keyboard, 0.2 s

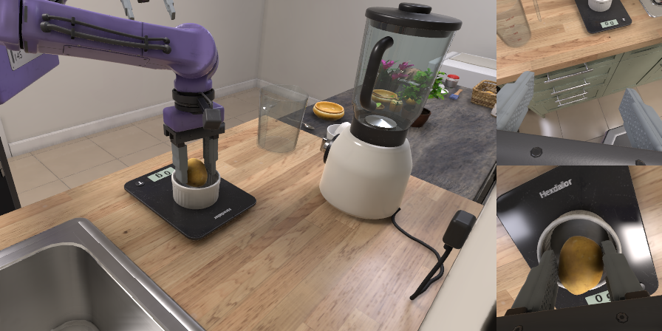R -66 353 563, 5 100 -5, -81 1 -59, 48. L -234 159 985, 40 65 -65, -90 13 -41, 94. Camera 429, 4 51 86, 100 -9 0

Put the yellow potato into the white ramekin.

R> r1 x2
